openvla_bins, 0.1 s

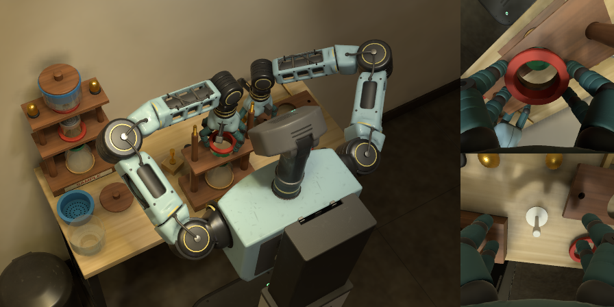R 77 -95 1953, -6 56 83, 77 -50 39, 102, tips 18 -59 131, 19 59 131, -19 59 131, -19 -59 131. L -21 -36 1758, -5 56 83, -99 -16 5, 63, tips 19 39 131, 19 -40 131, -19 -40 131, -19 39 131. Camera 1671, 6 -55 -83

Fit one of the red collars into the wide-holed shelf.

128 128 128 128 128 128 233 128 128 128 128 128 128 128 128 128 128 128 128 127 129 129 129 128 129 110 128 128 128 129 128 128 128 128 128 128 128 128
